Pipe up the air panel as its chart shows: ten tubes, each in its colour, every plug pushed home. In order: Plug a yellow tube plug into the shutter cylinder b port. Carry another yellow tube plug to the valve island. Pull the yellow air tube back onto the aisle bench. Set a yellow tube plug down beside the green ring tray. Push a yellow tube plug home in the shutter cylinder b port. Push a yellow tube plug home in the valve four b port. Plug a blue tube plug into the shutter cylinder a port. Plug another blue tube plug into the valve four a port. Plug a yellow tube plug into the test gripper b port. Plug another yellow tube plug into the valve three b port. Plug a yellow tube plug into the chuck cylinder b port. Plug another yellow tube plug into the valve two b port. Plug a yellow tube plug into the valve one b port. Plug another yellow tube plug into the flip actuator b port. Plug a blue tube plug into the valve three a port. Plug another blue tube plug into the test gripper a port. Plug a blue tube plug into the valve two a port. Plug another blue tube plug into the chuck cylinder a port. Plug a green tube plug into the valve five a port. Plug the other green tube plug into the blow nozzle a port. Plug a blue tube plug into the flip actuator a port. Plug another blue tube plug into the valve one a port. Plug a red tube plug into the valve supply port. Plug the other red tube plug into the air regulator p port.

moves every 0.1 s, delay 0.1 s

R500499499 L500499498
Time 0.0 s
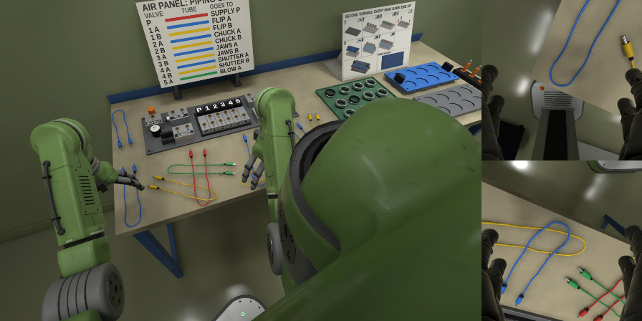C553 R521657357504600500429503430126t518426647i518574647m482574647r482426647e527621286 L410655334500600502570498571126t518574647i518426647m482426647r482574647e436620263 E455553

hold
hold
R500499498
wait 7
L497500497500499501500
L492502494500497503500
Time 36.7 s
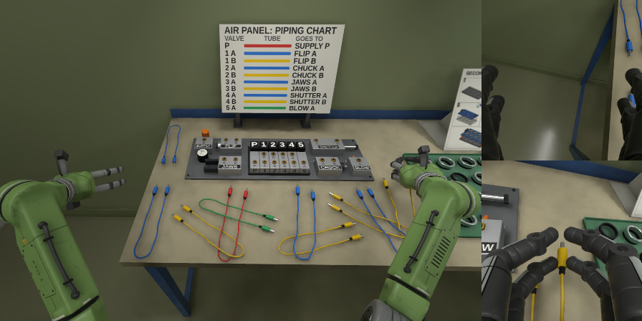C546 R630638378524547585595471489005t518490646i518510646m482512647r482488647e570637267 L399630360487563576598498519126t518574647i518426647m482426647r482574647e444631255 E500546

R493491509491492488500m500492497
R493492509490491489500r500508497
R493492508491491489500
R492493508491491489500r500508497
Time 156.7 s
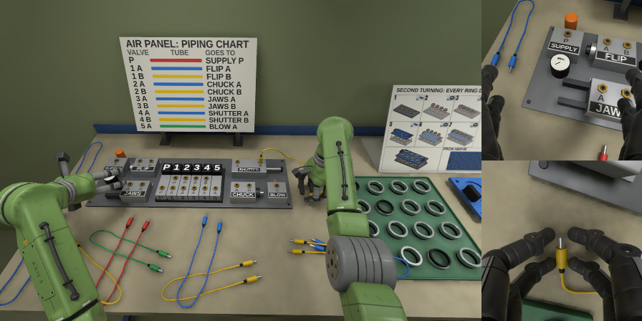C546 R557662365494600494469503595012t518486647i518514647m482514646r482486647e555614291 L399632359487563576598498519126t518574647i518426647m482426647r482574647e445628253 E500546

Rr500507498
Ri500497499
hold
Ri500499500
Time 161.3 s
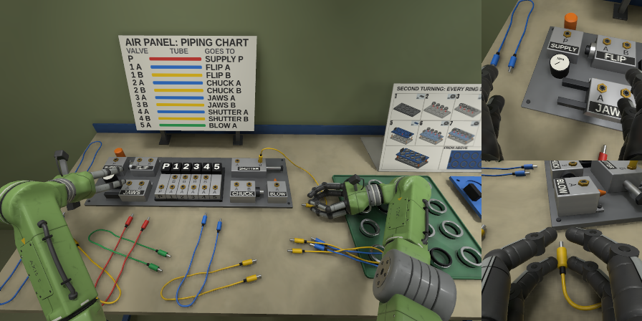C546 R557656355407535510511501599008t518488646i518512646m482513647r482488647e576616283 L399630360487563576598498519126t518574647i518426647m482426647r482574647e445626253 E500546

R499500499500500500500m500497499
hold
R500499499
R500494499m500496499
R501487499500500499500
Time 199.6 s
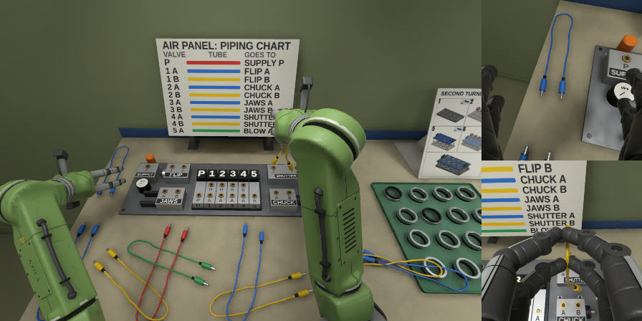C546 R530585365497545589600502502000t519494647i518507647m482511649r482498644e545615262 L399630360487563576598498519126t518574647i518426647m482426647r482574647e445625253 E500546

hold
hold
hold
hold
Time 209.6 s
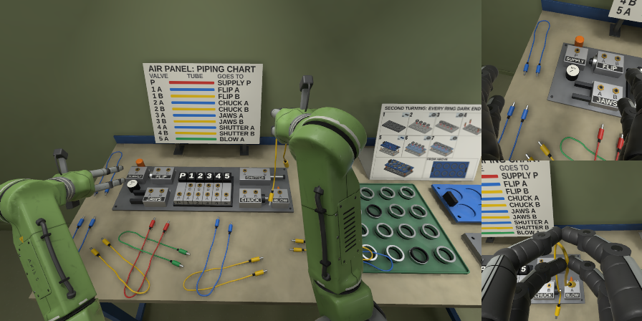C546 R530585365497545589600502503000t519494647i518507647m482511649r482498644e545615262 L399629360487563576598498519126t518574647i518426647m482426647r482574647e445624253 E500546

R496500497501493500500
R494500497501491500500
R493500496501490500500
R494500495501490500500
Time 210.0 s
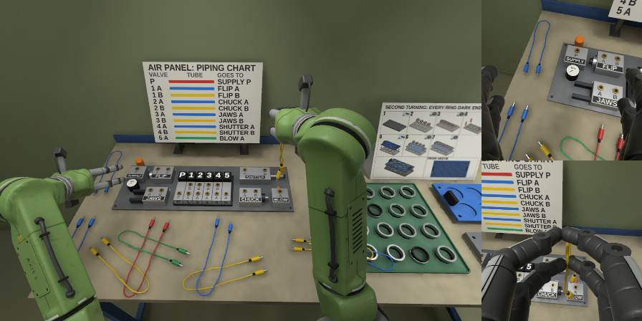C546 R527584364488544589599501513000t519494647i518507647m482511649r482498644e546616262 L399628360487563576598498519126t518574647i518426647m482426647r482574647e445624253 E500546

R494500496502490501500
R494501496501490501500
R493501496501490500500
R493501496501490500500
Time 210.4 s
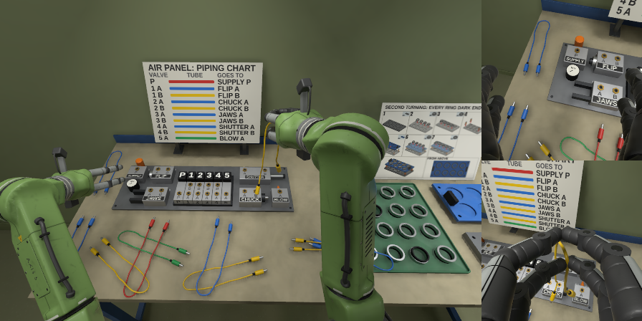C546 R524584363475542587596502527000t519494647i518507647m482511649r482498644e547617260 L399628360487563576598498519126t518574647i518426647m482426647r482574647e445624253 E500546

R494501497501490501500
R494501497501490501500
R494501497501490501500
R493501497501490501500
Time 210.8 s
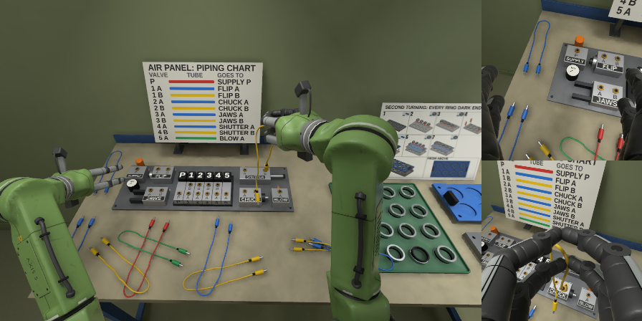C546 R520585362462541583591501541000t519494647i518507647m482511649r482498644e549617260 L399628360487563576598498519126t518574647i518426647m482426647r482574647e445624253 E500546

R494501497501490501500
R494501497501489501500
R494501497501489501500
R494501497501490500500
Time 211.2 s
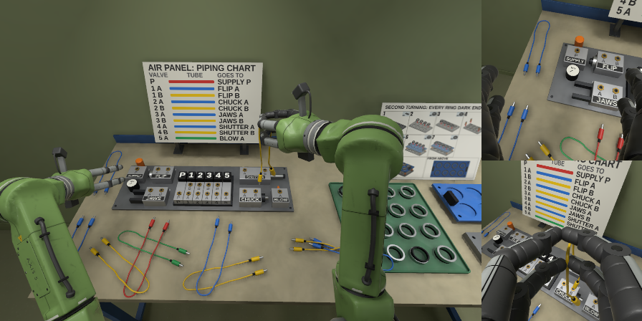C546 R516586361450539577584502554000t519494647i518507647m482511649r482498644e550618260 L399628360487563576598498519126t518574647i518426647m482426647r482574647e445624253 E500546

R494502497501490500500
R494502497502490501500
R494502497501490501500
R494502497501490501500
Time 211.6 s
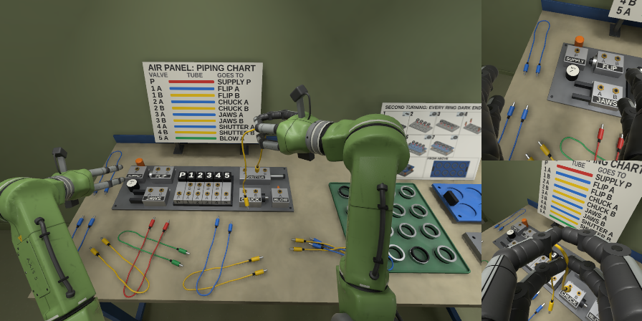C546 R513587360439538570575501566000t519494647i518507647m482511649r482498644e551618261 L399628360487563576598498519126t518574647i518426647m482426647r482574647e445624253 E500546

R494502498501490501500
R494504498501489501500
R494504498501490501500
R494503497501490501500
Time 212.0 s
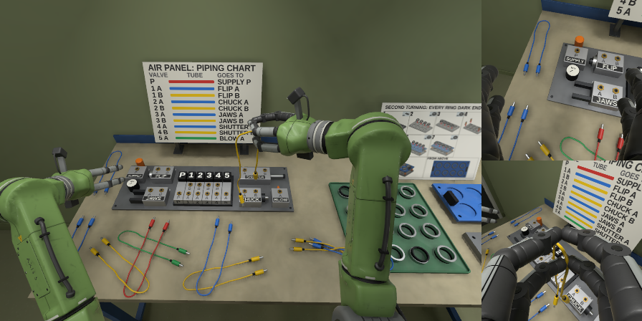C546 R510588359429536560565501576000t519494647i518507647m482511649r482498644e552617263 L399628360487563576598498519126t518574647i518426647m482426647r482574647e445624253 E500546

R494503497501490501500
R494504498500490501500
R494505498500490501500
R494505498501490501500
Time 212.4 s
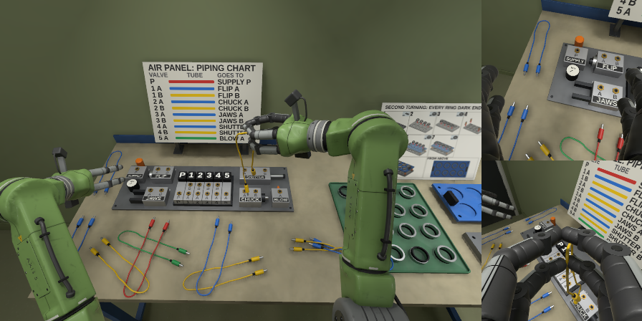C546 R507590358420535550553501585000t519494647i518507647m482511649r482498644e552617266 L399628360487563576598498519126t518574647i518426647m482426647r482574647e445624253 E500546

R494505498501490502500
R494504498501490502500
R495505498500490501500
R496504498500491501500
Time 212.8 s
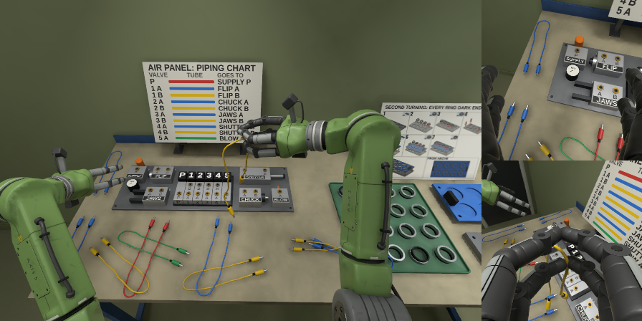C546 R504592357413532538541501591000t519494647i518507647m482511649r482498644e553616269 L399628360487563576598498519126t518574647i518426647m482426647r482574647e445624253 E500546

R497503498500493501500
R497502498501495500500
R499501499
R500500499500499500500
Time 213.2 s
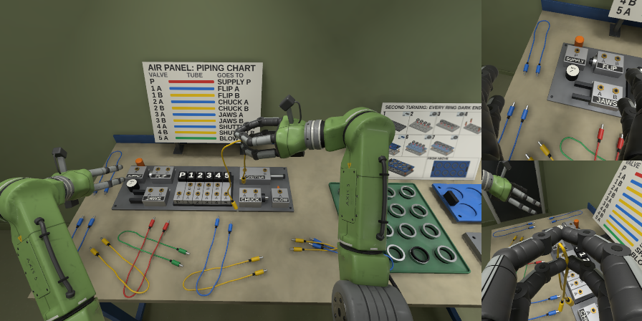C546 R502593357410532530532501595000t519494647i518507647m482511649r482498644e553616272 L399628360487563576598498519126t518574647i518426647m482426647r482574647e445624253 E500546

hold
hold
hold
hold
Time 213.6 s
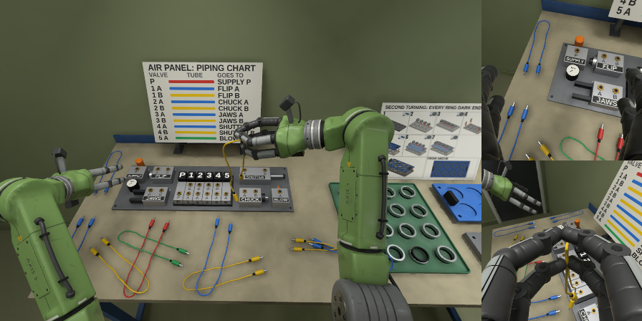C546 R502593357410532529531501595000t519494647i518507647m482511649r482498644e553615272 L399628360487563576598498519126t518574647i518426647m482426647r482574647e445624253 E500546

hold
hold
hold
hold
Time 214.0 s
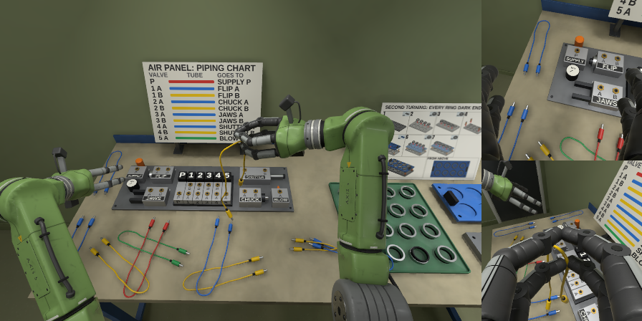C546 R502593357410532529531501595000t519494647i518507647m482511649r482498644e553615272 L399628360487563576598498519126t518574647i518426647m482426647r482574647e445624253 E500546

hold
hold
hold
hold
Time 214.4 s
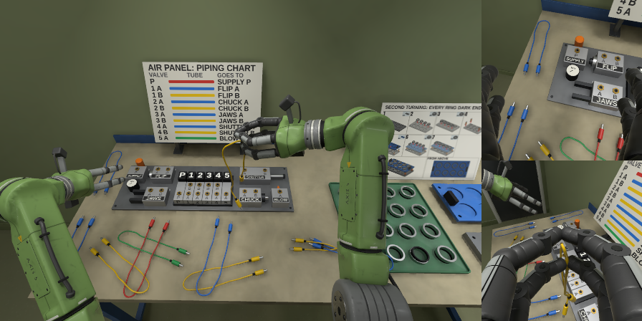C546 R502593357410532529531501595000t519494647i518507647m482511649r482498644e553615272 L399628360487563576598498519126t518574647i518426647m482426647r482574647e445624253 E500546

hold
hold
hold
hold
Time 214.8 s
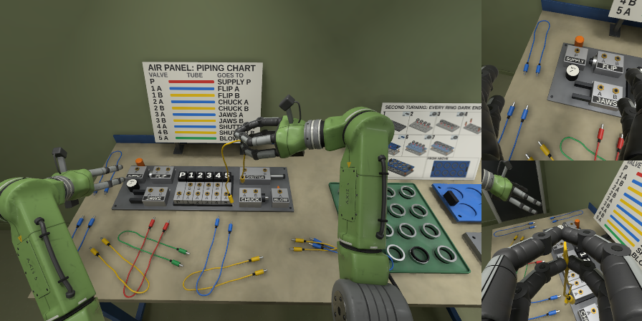C546 R502593357410532529531501595000t519494647i518507647m482511649r482498644e553615272 L399628360487563576598498519126t518574647i518426647m482426647r482574647e445624253 E500546

hold
hold
hold
hold
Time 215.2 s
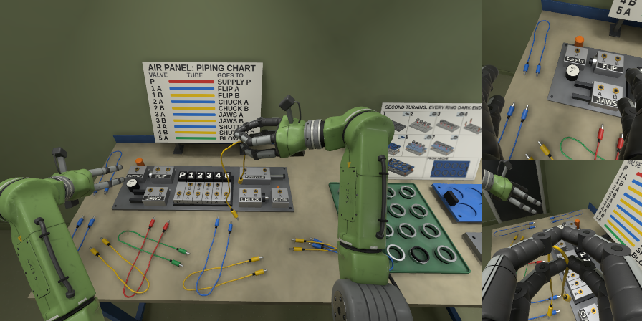C546 R502593357410532529531501595000t519494647i518507647m482511649r482498644e553615272 L399628360487563576598498519126t518574647i518426647m482426647r482574647e445624253 E500546

hold
hold
hold
hold
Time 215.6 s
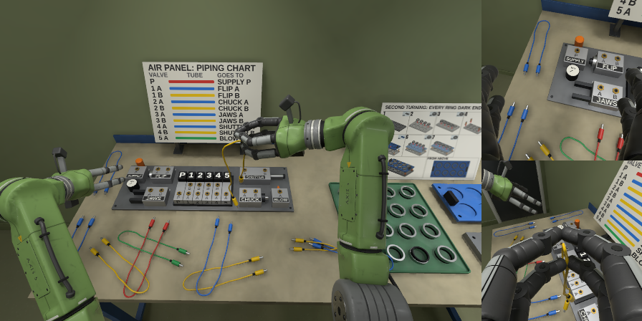C546 R502593357410532529531501595000t519494647i518507647m482511649r482498644e553615272 L399628360487563576598498519126t518574647i518426647m482426647r482574647e445624253 E500546

hold
hold
hold
hold
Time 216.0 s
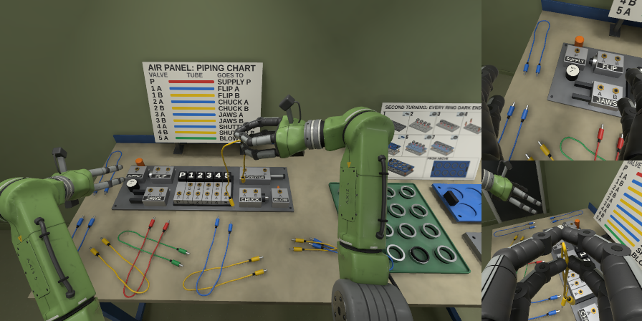C546 R502593357410532529531501595000t519494647i518507647m482511649r482498644e553615272 L399628360487563576598498519126t518574647i518426647m482426647r482574647e445624253 E500546

hold
hold
hold
hold
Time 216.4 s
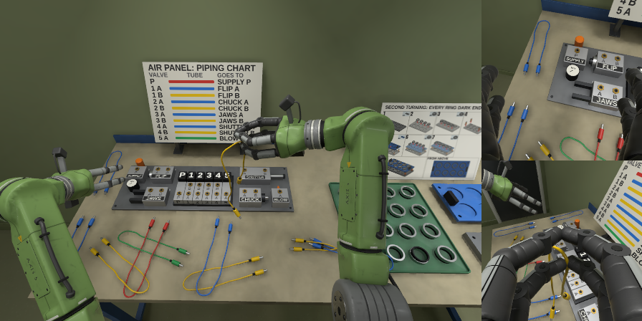C546 R502593357410532529531501595000t519494647i518507647m482511649r482498644e553615272 L399628360487563576598498519126t518574647i518426647m482426647r482574647e445624253 E500546

hold
hold
hold
hold
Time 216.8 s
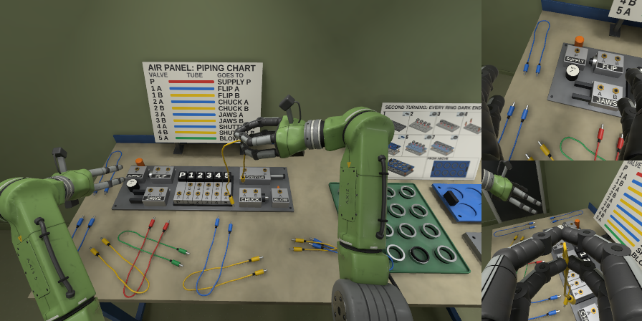C546 R502593357410532529531501595000t519494647i518507647m482511649r482498644e553615272 L399628360487563576598498519126t518574647i518426647m482426647r482574647e445624253 E500546

hold
hold
hold
hold
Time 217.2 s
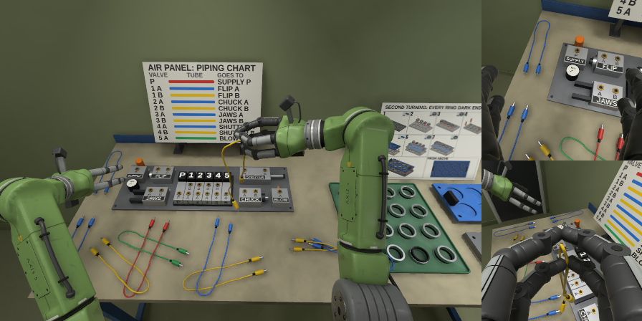C546 R502593357410532529531501595000t519494647i518507647m482511649r482498644e553615272 L399628360487563576598498519126t518574647i518426647m482426647r482574647e445624253 E500546

hold
hold
hold
hold
